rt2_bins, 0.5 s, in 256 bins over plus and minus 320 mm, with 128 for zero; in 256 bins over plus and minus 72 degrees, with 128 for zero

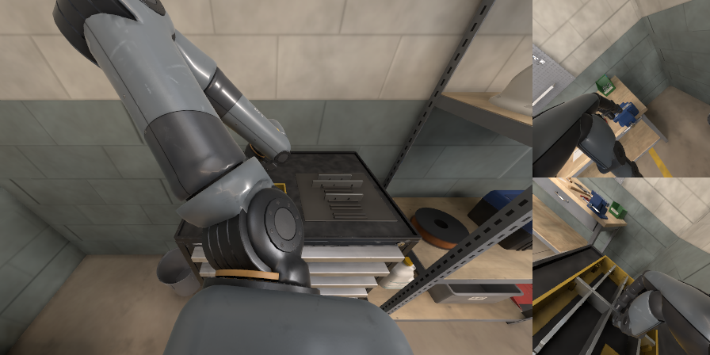R 200 -514 31, 8 1 -100, 98 17 8, 0, tips 17 38 123, 24 56 125, 6 54 124, -13 42 57. L 498 -41 337, 0 0 -100, -100 0 0, 96, tips 17 13 122, 29 -106 123, 6 -107 125, -18 -107 121. Head -85 39. Camera 58 -85 437, 7 -77 -63, -100 -9 0

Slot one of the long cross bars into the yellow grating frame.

0 128 128 128 128 128 128 233 128 126 128 128 130 128 128 130 128 128 128 128 128 128 128 128 128 128 0 128 128 128 128 128 128 128 128 128 128 128 128 128 128
